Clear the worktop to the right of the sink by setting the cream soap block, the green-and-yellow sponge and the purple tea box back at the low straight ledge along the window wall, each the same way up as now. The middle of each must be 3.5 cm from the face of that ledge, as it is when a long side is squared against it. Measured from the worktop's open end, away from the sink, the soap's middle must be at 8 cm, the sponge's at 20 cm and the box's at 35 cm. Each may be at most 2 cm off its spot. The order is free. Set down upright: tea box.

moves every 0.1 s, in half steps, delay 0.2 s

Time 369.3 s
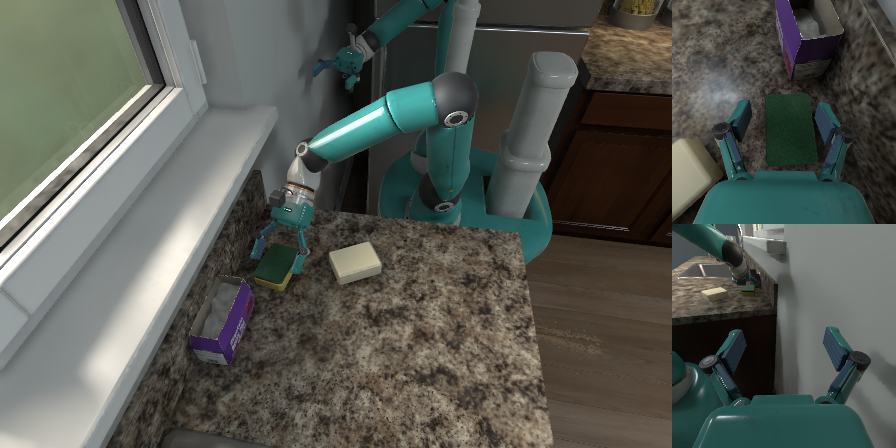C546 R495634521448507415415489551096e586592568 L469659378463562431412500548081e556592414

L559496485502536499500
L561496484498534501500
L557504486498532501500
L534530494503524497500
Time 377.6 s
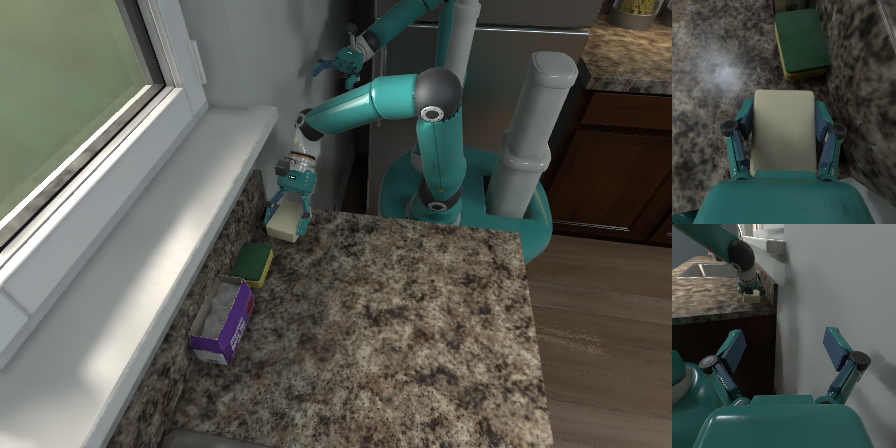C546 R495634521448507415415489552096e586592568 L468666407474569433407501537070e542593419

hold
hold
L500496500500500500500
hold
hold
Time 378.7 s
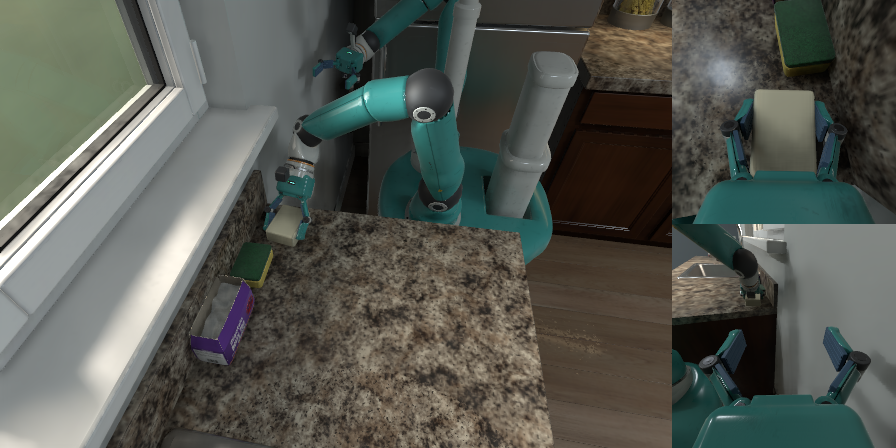C546 R495634521448507415415489551096e586592568 L468668407473569433407500537075e541593419

hold
hold
L506476504500502500500
L514442507501506502500
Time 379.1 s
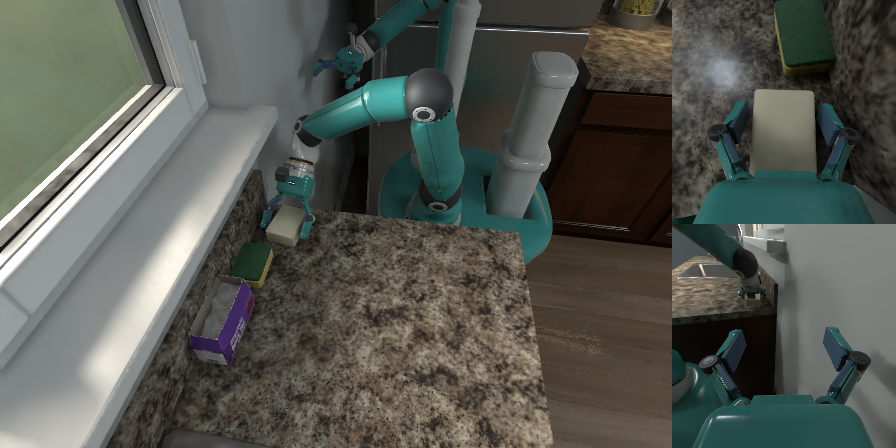C546 R495634521448507415415489551096e586592568 L468668407473569433407500537086e541593419

L535436504503510501500
L560458498505510496500
L577482492505510496500
L585492489505508498500
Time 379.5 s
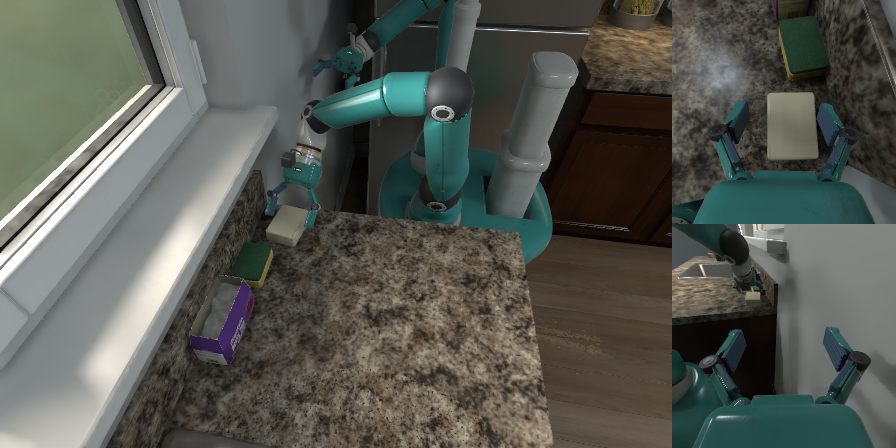C546 R495634521448507415415489551096e586592568 L475658408470570436410500543086e553592416

L582506488504506498500
L570524491504506498500
L541538495503504497500
L506544499505502496500
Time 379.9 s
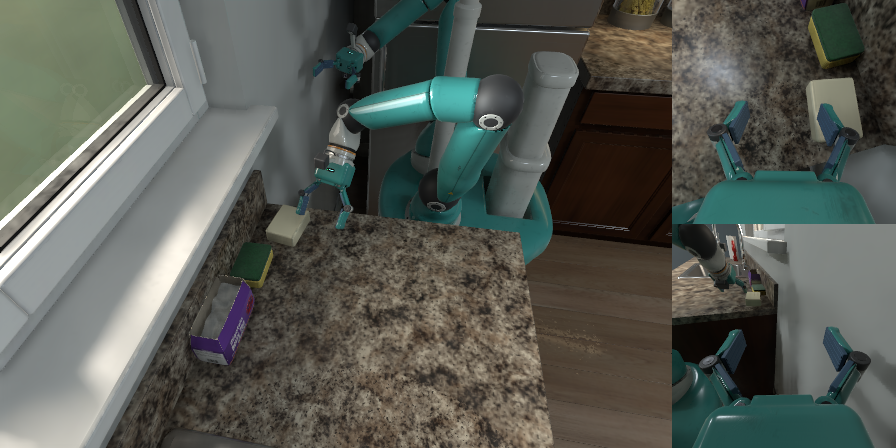C546 R495634521448507415415489551096e586592568 L490659406467572439412499548086e569593411

L476534506
L460516509
L458502508
L461498506
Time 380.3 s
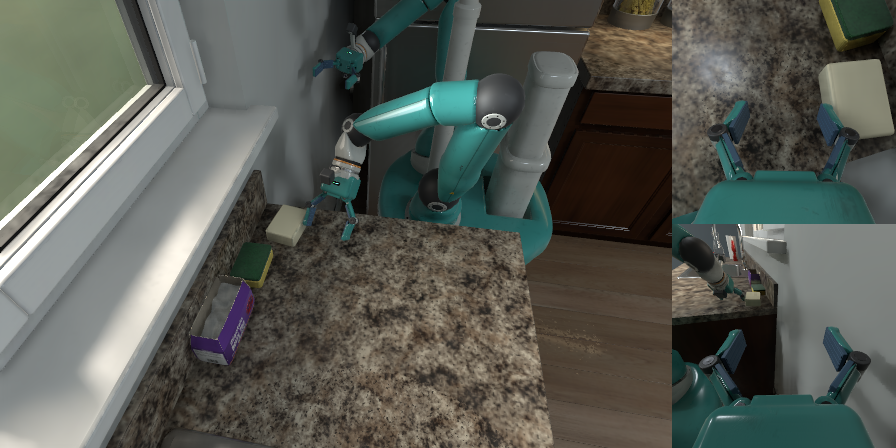C546 R495634521448507415415489552096e586592568 L489668406467574442413500549086e567593412

L466496506
L470496507
L480496504
hold
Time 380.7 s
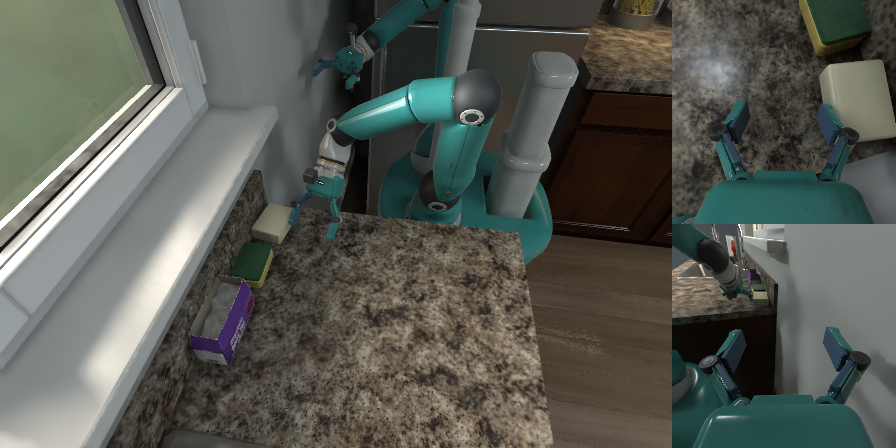C546 R495634521448507415415489552096e586592568 L482668407468574442413500549086e560592414

L497498499
hold
L500496500500500500510
L516482497498500501500
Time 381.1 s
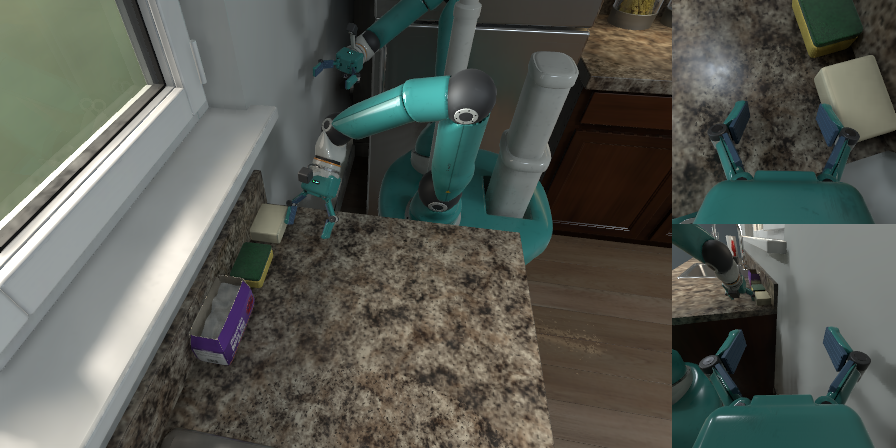C546 R495634521448507415415489551096e586592568 L480668408467574442413500549085e558592415

L541458495496498502500
L555434496493498503500
L549420498489496505500
L541412499489496505500
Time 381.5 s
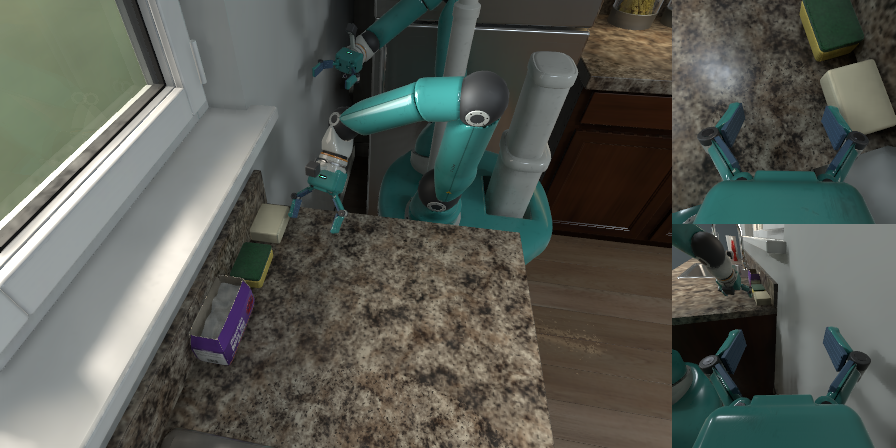C546 R495634521448507415415489551096e586592568 L487660407466572439413500548096e567593412

L539408500489496505500
L532430499493496503500
L514468498
L502492499
